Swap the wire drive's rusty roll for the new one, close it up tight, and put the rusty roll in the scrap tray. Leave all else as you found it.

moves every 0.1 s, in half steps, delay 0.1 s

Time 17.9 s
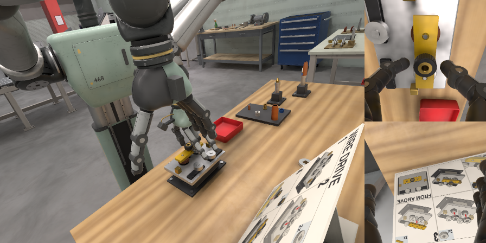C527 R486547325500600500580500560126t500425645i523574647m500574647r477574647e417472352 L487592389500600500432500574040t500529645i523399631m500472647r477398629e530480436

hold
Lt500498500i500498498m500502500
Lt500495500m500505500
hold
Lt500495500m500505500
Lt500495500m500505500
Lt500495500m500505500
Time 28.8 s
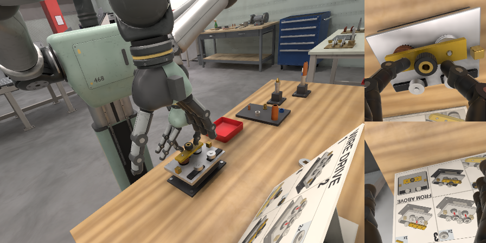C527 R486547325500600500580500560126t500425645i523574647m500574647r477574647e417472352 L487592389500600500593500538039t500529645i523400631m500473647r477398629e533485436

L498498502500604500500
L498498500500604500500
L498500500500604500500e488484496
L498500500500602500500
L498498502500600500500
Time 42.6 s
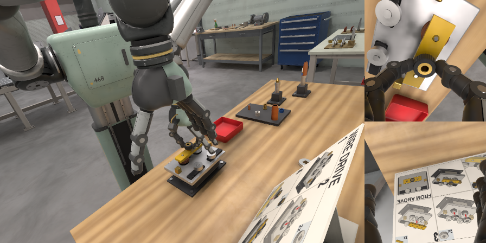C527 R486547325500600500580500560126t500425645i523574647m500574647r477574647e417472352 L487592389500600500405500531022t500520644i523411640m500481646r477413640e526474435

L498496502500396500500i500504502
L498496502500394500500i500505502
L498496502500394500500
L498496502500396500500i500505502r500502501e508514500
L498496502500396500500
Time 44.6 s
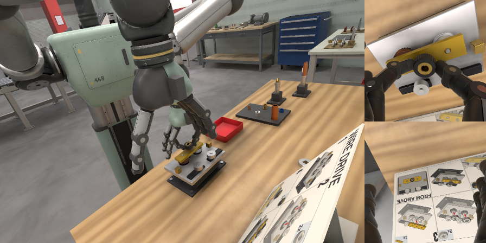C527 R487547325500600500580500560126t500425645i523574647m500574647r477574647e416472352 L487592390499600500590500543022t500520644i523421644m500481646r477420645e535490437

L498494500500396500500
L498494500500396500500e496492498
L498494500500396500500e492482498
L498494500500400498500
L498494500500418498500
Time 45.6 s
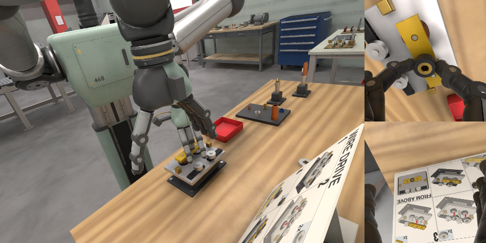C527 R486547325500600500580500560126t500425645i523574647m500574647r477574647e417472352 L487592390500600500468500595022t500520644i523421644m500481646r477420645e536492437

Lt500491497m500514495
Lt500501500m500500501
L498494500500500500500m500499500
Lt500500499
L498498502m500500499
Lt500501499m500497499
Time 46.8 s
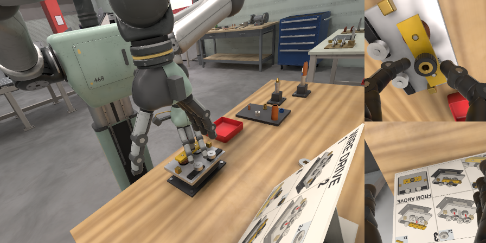C527 R486547325500600500580500560126t500425645i523574647m500574647r477574647e417472352 L487591389500600500469500595038t500529645i523405635m500473646r477406636e536492437

L498500502500572500500i500496497
L498498500500592500500r500497497e494486498
L498498500500602500500r500498498
L498498502500606500500
L498498502500604500500e492484498
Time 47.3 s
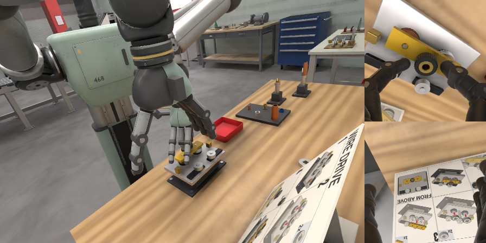C527 R486547325500600500580500560126t500425645i523574647m500574647r477574647e417472352 L487591389500600500538500593038t500529645i523398629m500473646r477401633e534488437

L498498502500604500500
L498498502500604500500r500497498
L498498502500604500500e492482498
L498498500498602500500r500496496
L498500500500604500500r500497497
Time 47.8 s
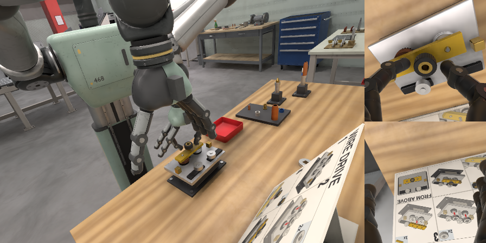C527 R486547325500600500580500560126t500425645i523574647m500574647r477574647e417472352 L487591390500600500598500521038t500529645i523398629m500473646r477401632e532484436

L498498500500604500500e488486494
L498498502500606500500
L498498502500604500500e488482496
L500500502500602500500
L498498500498604500500
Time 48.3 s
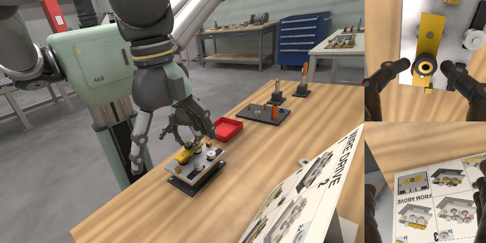C527 R486547325500600500580500560126t500425645i523574647m500574647r477574647e417472352 L487591390500600500572501430038t500529645i523398629m500473646r477398629e529479436

L498498500498606500500e486482496
L498498502500604500500
L498500502500604500500
L498500502500606500500e484484496
L498500502500606500500
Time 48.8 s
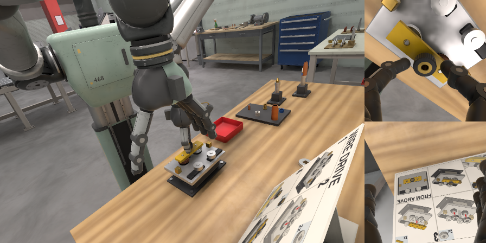C527 R486547325500600500580500560126t500425645i523574647m500574647r477574647e417472352 L487591389500600500483500401038t500529645i523398629m500473646r477398629e526474435

L498498502500604500500e502504498
L498498502500604500500
L498498502500604500500
L498498500498602500500e502504500
L498498500500602500500
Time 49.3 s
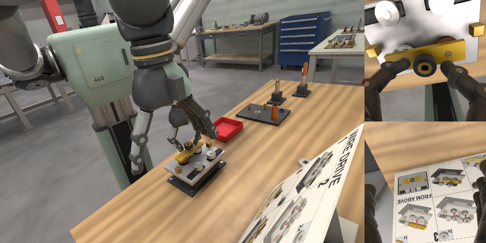C527 R486547325500600500580500560126t500425645i523574647m500574647r477574647e417472352 L487592389500600501408500460038t500529645i523398629m500473646r477398629e524472435

L500500502500604500500
L500498502500604500500
L498498502500600500500
L498498502500582500500
L498500502500558500500
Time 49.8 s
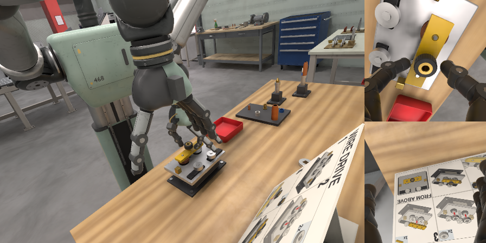C527 R486547325500600500580500560126t500425645i523574647m500574647r477574647e417472352 L487592389500600500415500552038t500529645i523398629m500473646r477398629e523470435

L498500502500532500500
hold
hold
Lt500499500m500501500
Lt500496500m500504500
hold
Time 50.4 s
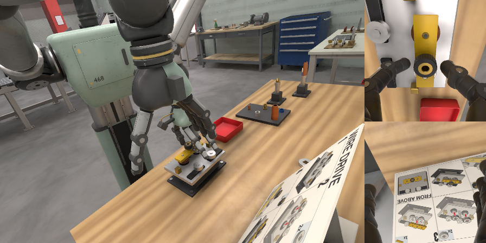C527 R486547325500600500580500560126t500425645i523574647m500574647r477574647e417472352 L487592389500600500433500574038t500529645i523398629m500473646r477398629e522469434

Lt500496500m500504500
Lt500496500m500504500
Lt500496500m500504500
Lt500496500m500504500
Lt500496499m500508498
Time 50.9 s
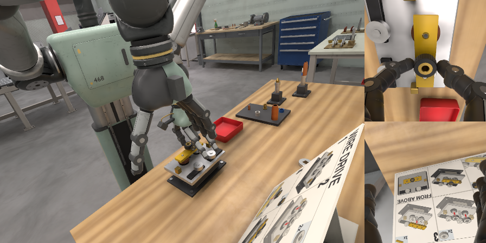C527 R486547325500600500580500560126t500425645i523574647m500574647r477574647e417472352 L487592389500600500432500574027t500523645i523398629m500479647r477398629e522469434

Lt500483494i500505504m500526489r500504504
Lt500473487i500506505m500541476r500506505
L498498502500496500500t500469484i500506505m500544471r500506505
L498496502500478500500t500469484i500506505m500544472r500506505
L498496502500456500500i500506505r500506505
L498496502500428500500i500507505r500507505
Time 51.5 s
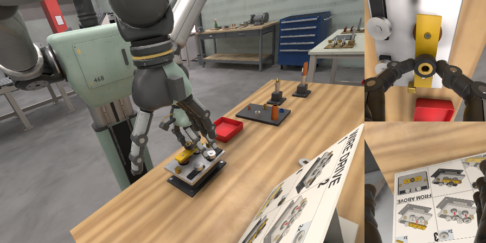C527 R486547325500600500580500560126t500425645i523574647m500574647r477574647e417472352 L487592389500600500424500565022t500521644i523405636m500481646r477404635e522470434

L498496500500408500500i500507504e512514502
L498496500500398500500
L498496500500394500500i500505503r500504502
L498496502500396500500i500507504r500505503
L498496502500396500500e508514500
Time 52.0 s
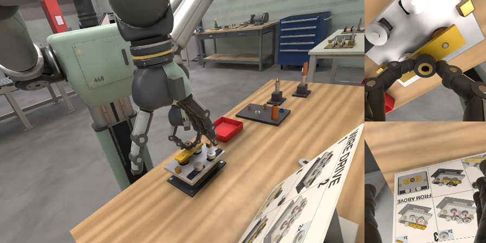C527 R486547325500600500580500560126t500425645i523574647m500574647r477574647e416472352 L487592389500600500401500483022t500521644i523414641m500481646r477413641e526474435

L496496500500394500500i500504502r500505502
L496494500500396498500
L498494500500396500500
L498494500500396500500i500502501r500504502
L498494500500398500500e508514502
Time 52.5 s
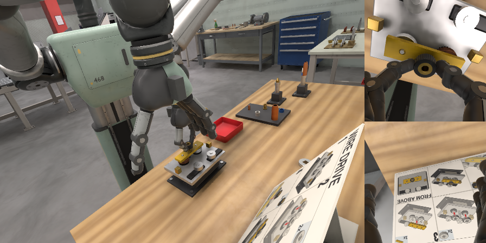C527 R486547325500600500580500560126t500425645i523574647m500574647r477574647e416472352 L487592390499600501459500409022t500521644i523419644m500481646r477419643e529479436

L496494500498394500500
L498494500498396498500
L498494500500396500500
L498494500500396500500e506514500
L498494500500396500500
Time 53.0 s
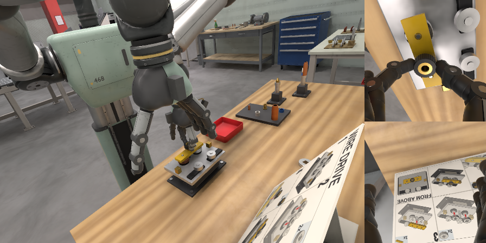C527 R486547325500600500580500560126t500425645i523574647m500574647r477574647e417472352 L487592390499600500553501415022t500521644i523421645m500481646r477422645e532484437

L498494500500394500500
L498494500500396500500e506514500
L498494500500396498500
L498494500500396498500
L498494500500396500500e504514500
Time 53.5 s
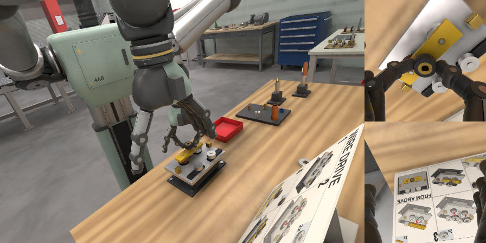C527 R486547325500600500580500560126t500425645i523574647m500574647r477574647e417472352 L487592390500600500600500496022t500521644i523421645m500481646r477422645e534488437

L498494500500396500500
L498494500500396498500e502502500
L498494500500396498500e496490498
L498494500500398498500e496490498
L498494500500396500500
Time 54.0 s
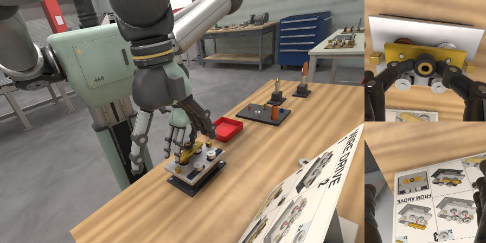C527 R486547325500600500580500560126t500425645i523574647m500574647r477574647e417472352 L487591390500600500560500580022t500521644i523421645m500481646r477422645e535490437

L498494500500394500500
L498494500500398500500e504510500
L498494500500418498500
L498494500500440498500
L498494500500468500500
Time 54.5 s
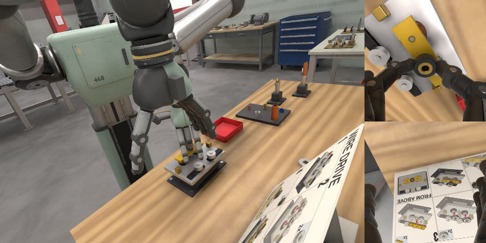C527 R486547325500600500580500560126t500425645i523574647m500574647r477574647e416472352 L487591390500600500477500597022t500521644i523421645m500481646r477422645e536492437

hold
hold
Lt500476490m500536481
Lt500492497m500513495
Lt500501500m500500501
Lm500499500
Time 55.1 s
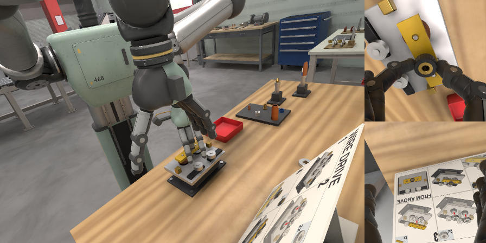C527 R486547325500600500580500560126t500425645i523574647m500574647r477574647e416472352 L487591389500600500468500595024t500522644i523421645m500481646r477422645e536493437

hold
Lt500499499m500499499
Lt500501499m500498499
Lt500504500i500492496m500494500r500492496
Lt500506500i500486492r500486492
Li500486492r500483490
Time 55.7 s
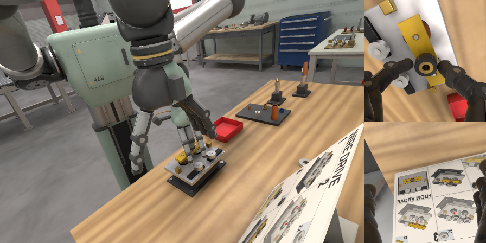C527 R486547325500600500580500560126t500425645i523574647m500574647r477574647e416472352 L487591389500600500468500595033t500526644i523417643m500476646r477418643e536493437

L498498502500504500500t500502500i500489492r500487491
L498498502500522500500i500493494r500489492
L498500502500544500500i500495496r500493494
L498500502500572500500r500495496e494488498
L498498502500594500500i500495496
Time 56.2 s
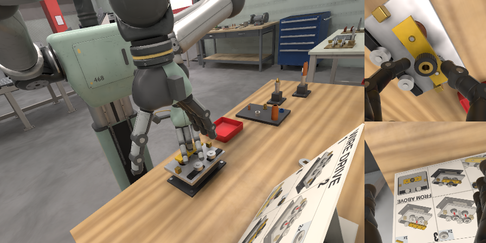C527 R486547325500600500580500560126t500425645i523574647m500574647r477574647e416472352 L487591389500600500492500600038t500529644i523404635m500473646r477399631e536493437

L498498502500602500500i500496496r500497497
L498498502500602500500i500496496r500498498e494486498
L498498500498602500500
L498498500498604500500i500498498r500498498
L498498502500604500500e490482496
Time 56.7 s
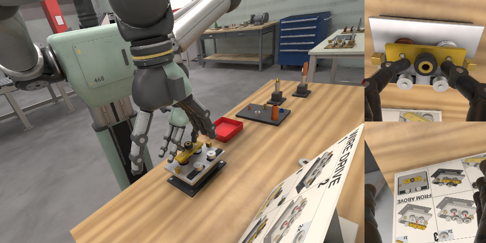C527 R486547325500600500580500560126t500425645i523574647m500574647r477574647e417472352 L487591389500600500576500565038t500529644i523402633m500473646r477399631e534488437

L498498502500604498500
L498498502500606500500i500494495
L498500502500604500500e492486498
L498498500500604500500i500494495
L498498502500604500500i500498498
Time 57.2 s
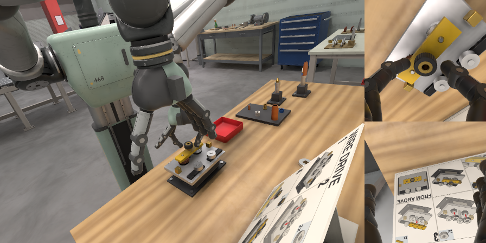C527 R486547325500600500580500560126t500425645i523574647m500574647r477574647e417472352 L487591390500600500596500473038t500529644i523399630m500473646r477399631e532484437

L498498500500604500500e490484496
L498500502500602500500i500499499
L498500502500604500500
L500498502500606500500i500497497e488482498
L498498500498604500500
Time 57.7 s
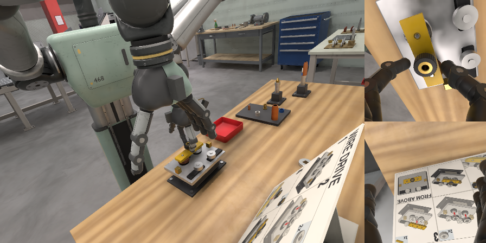C527 R486547325500600500580500560126t500425645i523574647m500574647r477574647e417472352 L487591390500600501531501405038t500529644i523399631m500473646r477399631e530480436

L498498500498604500500
L498498502500604500500e486482494
L498498502500604500500
L498498502500604500500
L498500502500604500500
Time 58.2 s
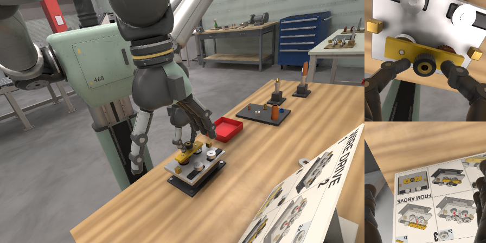C527 R486547325500600500580500560126t500425645i523574647m500574647r477574647e417472352 L487591389500600500439500421038t500529644i523399631m500473646r477399631e526474435

L498498500500604500500e498500498
L498498502500604500500
L498500502500604500500
L498500502500606500500e500502498
L498498502500606500500e506510500
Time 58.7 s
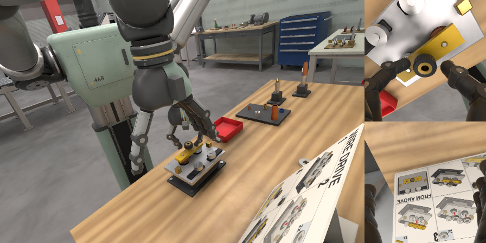C527 R486547325500600500580500560126t500425645i523574647m500574647r477574647e417472352 L487591389500600501400500507038t500529644i523399631m500473646r477399631e524472435

L498498502500598500500
L498498502500582500500
L498498502500558500500
L498498500500532500500
hold
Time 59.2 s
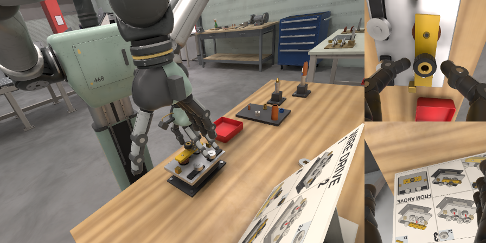C527 R486547325500600500580500560126t500425645i523574647m500574647r477574647e417472352 L487591390500600500431500573038t500529644i523399631m500473646r477399631e524472435

hold
hold
Lt500498500i500498498m500503500r500498498
Lt500496500m500504500
Lm500504500
Lt500496500m500504500
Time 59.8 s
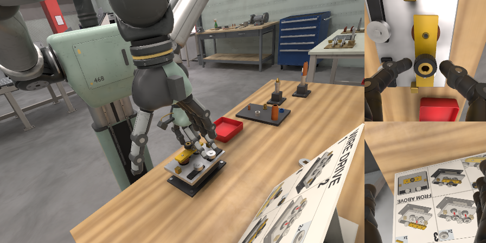C527 R486547325500600500580500560126t500425645i523574647m500574647r477574647e417472352 L487591389500600500432500574033t500527644i523400632m500476646r477400631e524471435

Lt500496500m500504500
Lm500504500
Lt500496501m500499500
Lt500496499m500509497r500498498
Lt500484494i500500499m500527488r500501500
Lt500473487i500503503m500542476r500503503
L498498502500490500500t500470484i500505504m500544472r500505504
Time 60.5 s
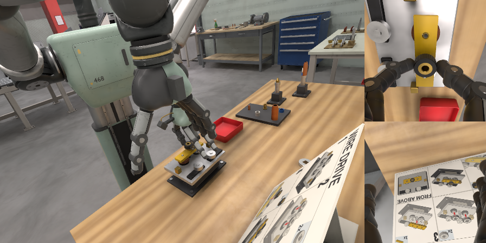C527 R486547325500600500580500560126t500425645i523574647m500574647r477574647e417472352 L487591389500600500432500574025t500522644i523401632m500480646r477401633e524471435

L498498504500468500500t500469484i500506504m500544472r500505504
L498498502498442500500t500470485i500505504r500505504
L498496502500416500500i500506504r500505503e510512502
L498496502500400500500i500506504
L498498502500396500500i500504502r500503502
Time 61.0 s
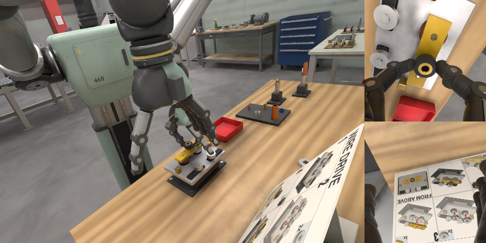C527 R486547325500600500580500560126t500425645i523574647m500574647r477574647e416472352 L487591389500600500408500540022t500521644i523409639m500481646r477409639e525473435

L498498502500398500500i500503502r500506503
L496496502500396500500i500503502e510518498
L496496502500394500500
L496496502500394500500i500501501r500505502
L496496502500398500500e510516502
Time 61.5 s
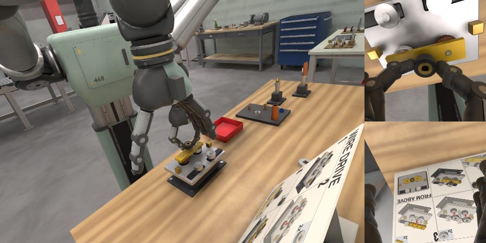C527 R486547325500600500580500560126t500425645i523574647m500574647r477574647e416472352 L487591389500600500416500446022t500521644i523415642m500481646r477417643e529478436

L496496502500396500500i500498499r500505502
L496496502500396500500i500497498
L498496500500396500500e510514502
L498498500500396500500
L498498500500396500500
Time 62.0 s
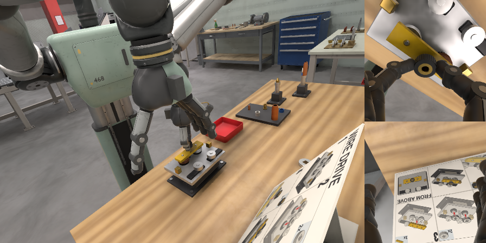C527 R486547326500600500580500560126t500425645i523574647m500574647r477574647e416472352 L487591390500600500497500400022t500521644i523413642m500481646r477422645e532483437

L498500500500396500500
L498500500500396500500e504514498
L498498500500396498500
L496498500500396498500
L498498500500398500500
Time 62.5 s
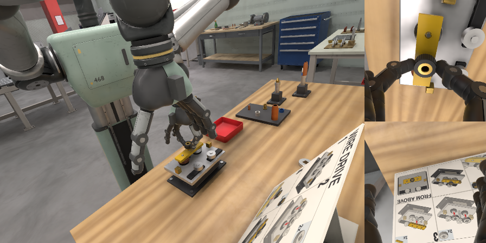C527 R486547326500600500580500560126t500425645i523574647m500574647r477574647e417472352 L487591390500600500582500442022t500521644i523414642m500481646r477422645e534487437

L498498500500396500500
L498498502500398500500e504510500
L498498502500396500500e496488500
L498498500500396500500e496488500
L498498500500398500500
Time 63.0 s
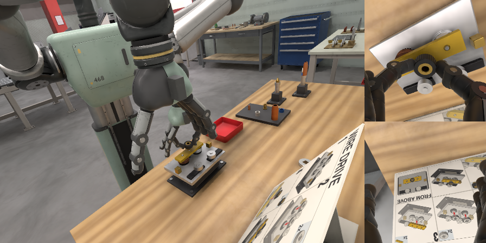C527 R486547325500600500580500560126t500425645i523574647m500574647r477574647e417472352 L487591390500600500594500535022t500521644i523414642m500481646r477422645e535489437

L498498502500398500500
L498498502500396500500e496494498
L498498502500394500500e494486498
L498496500500394498500
L498498502500408500500
